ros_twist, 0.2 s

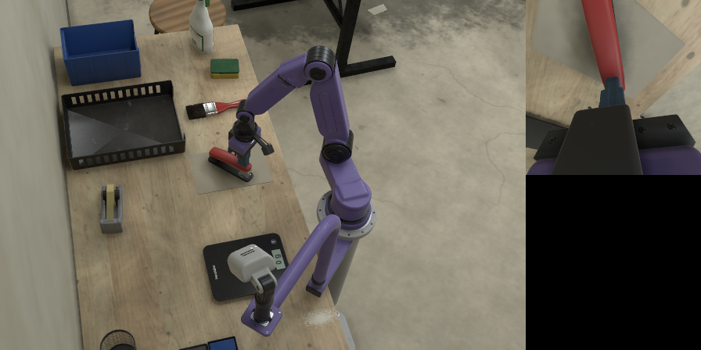R 336 0 71, 0 0 -100, -4 -100 0, 0. Camera -217 1006 1579, 26 -53 -81, -86 -51 6

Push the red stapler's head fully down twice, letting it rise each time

twist: {linear: {x: -0.010, y: -0.001, z: -0.052}, angular: {x: 0.00, y: 0.00, z: 0.00}}
gripper: {position: 0.000}
